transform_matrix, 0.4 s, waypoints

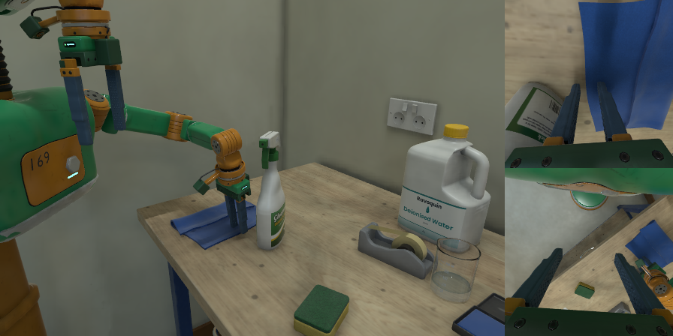R 228 9 331, 0 0 -100, 0 100 0, 80. L 373 271 25, 5 16 -99, -82 57 5, 26. Camera 572 -469 462, -20 92 -35, 98 21 -2
right matrix: -1.000 0.000 -0.001 0.228 0.000 1.000 0.001 0.009 0.001 0.001 -1.000 0.331; gripper: 0.080
left matrix: -0.566 -0.823 0.048 0.373 -0.808 0.566 0.162 0.271 -0.161 0.053 -0.986 0.025; gripper: 0.026

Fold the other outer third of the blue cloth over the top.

right matrix: -1.000 0.000 0.000 0.229 0.000 1.000 0.002 0.009 0.000 0.002 -1.000 0.331
left matrix: -0.567 -0.822 0.049 0.375 -0.808 0.567 0.161 0.270 -0.160 0.052 -0.986 0.016
